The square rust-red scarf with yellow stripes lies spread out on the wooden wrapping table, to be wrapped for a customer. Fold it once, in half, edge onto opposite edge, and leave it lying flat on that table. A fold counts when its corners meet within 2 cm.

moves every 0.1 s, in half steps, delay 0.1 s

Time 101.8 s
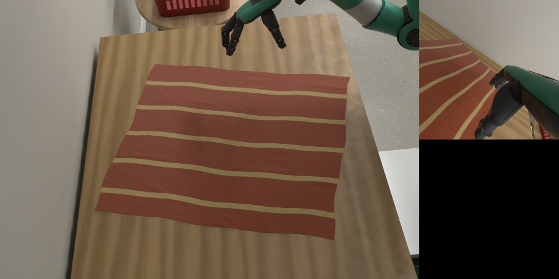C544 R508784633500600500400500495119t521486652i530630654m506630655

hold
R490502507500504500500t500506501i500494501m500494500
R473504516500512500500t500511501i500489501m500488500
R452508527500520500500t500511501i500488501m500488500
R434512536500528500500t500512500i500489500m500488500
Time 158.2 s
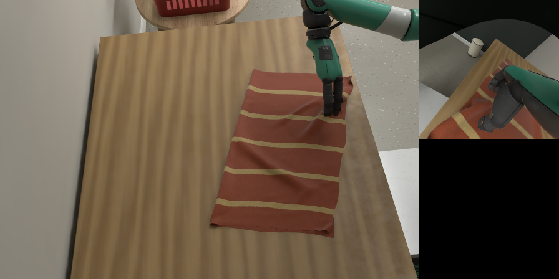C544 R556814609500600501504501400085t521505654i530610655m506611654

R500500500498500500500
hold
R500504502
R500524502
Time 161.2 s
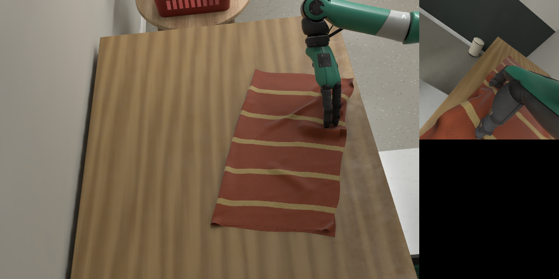C544 R555823612500600499505499400116t521491653i530624655m506632654

Rm500494501
Ri500496501
hold
hold
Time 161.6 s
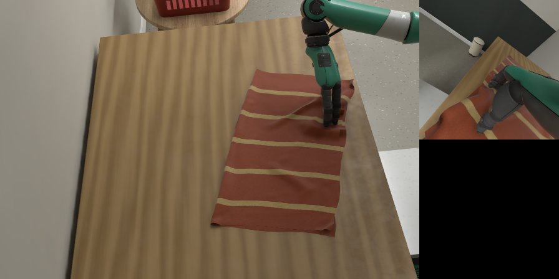C544 R555822612500600500505500400103t521500655i530619657m506627655

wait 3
R500494500
R502480500
R500464500
R500456500
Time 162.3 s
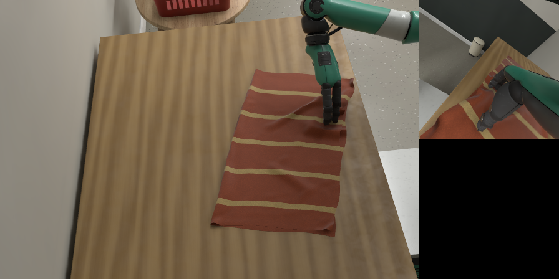C544 R555821612500600500505500400098t521503656i530617657m506626655

R500470500t500488497i500508498m500499499
Rt500490498i500505499m500500499
Rt500497500i500501500m500499500
R500500500t500495499i500502499
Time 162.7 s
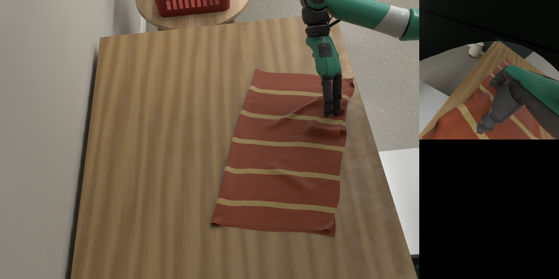C544 R555814612500600500505500400107t521496654i530622655m506625654

R498498500t500494498i500506498m500503500
R492492502500506500500i500507498
R484484507498512498500t500495498
R475472512498520498500t500496499i500503500m500503500
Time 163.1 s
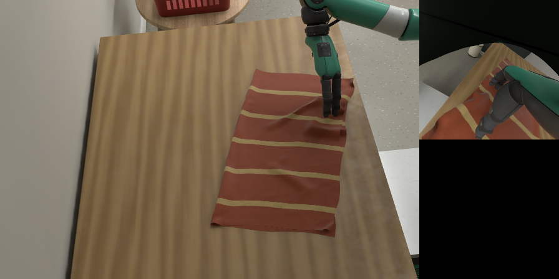C544 R555814612500600500503500400116t521490653i530627654m506627655

R465464516498526498500m500503500
R463460518498530496500
R463460518498530496500
R461458516498530498500
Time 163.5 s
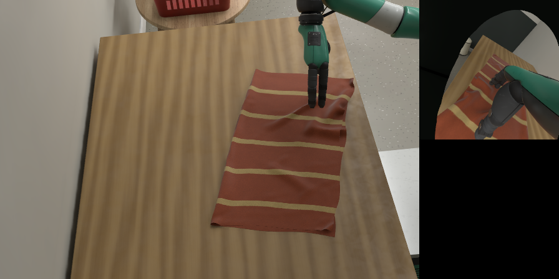C544 R549808615502600498487498401119t521486652i530629654m505630655

R461458518498530496500
R459458523498526492500
R461460524497524488500
R469468522499518488500
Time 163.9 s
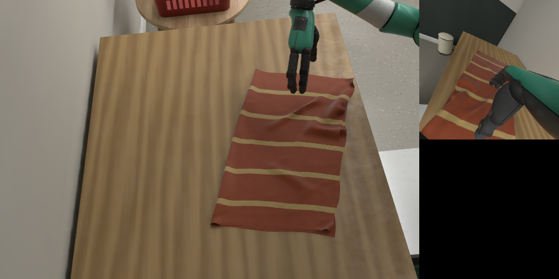C544 R539797619505600495463497407119t521486652i530628654m505630654

R479480513500510492500
R488492507500506496500
R496498502
hold
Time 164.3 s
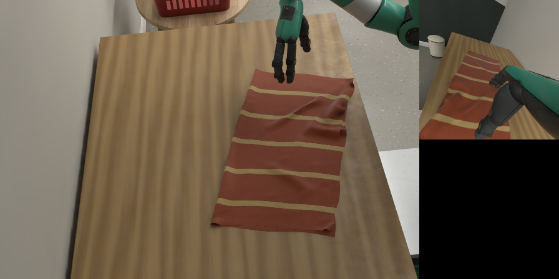C544 R535792623511599493454499411119t521486652i530628654m505630654

hold
hold
hold
hold
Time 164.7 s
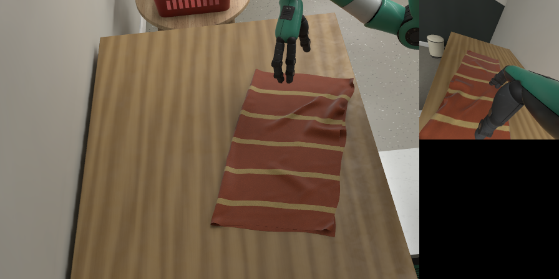C544 R535792623511599493454499411119t521486652i530628654m505630654

hold
hold
hold
hold
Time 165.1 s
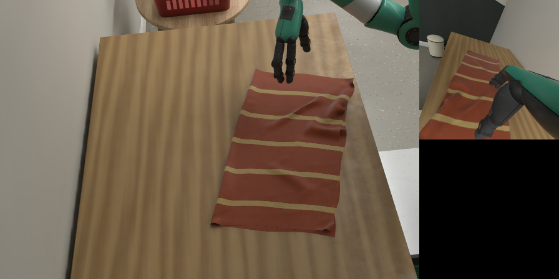C544 R535792623511599493454499411119t521486652i530628654m505630654

done
